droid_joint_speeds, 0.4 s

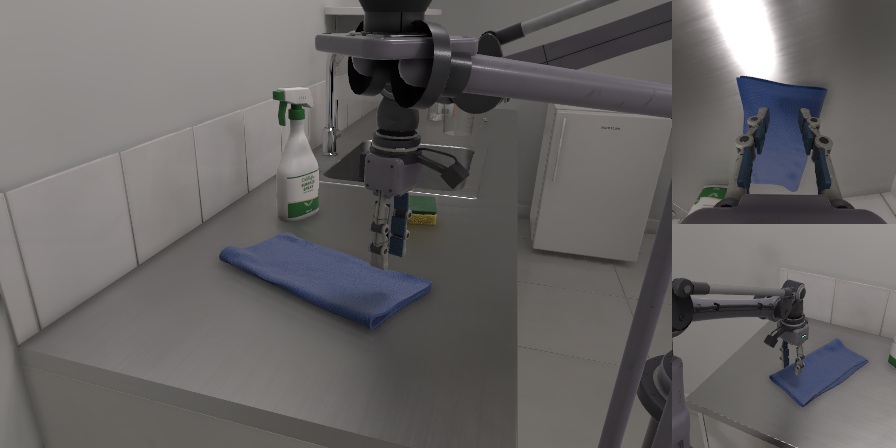R joints -37 9 112 0 89 9, 335 253 92, 2 0 -100, -47 88 0, 40. Camera -218 620 405, 82 -42 -38, -45 -89 1

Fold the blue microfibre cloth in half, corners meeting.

[-0.01, -0.04, 0.01, 0.00, 0.00, 0.00, 0.63]
